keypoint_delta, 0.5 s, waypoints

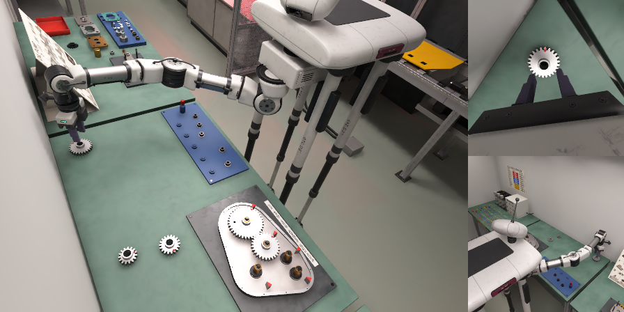R -448 767 772, 0 100 2, 1 -2 100, 41. Base. Camera 832, 9 72 69, 99 -13 0

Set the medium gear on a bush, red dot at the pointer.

R493546497499499499497500499 B500500500
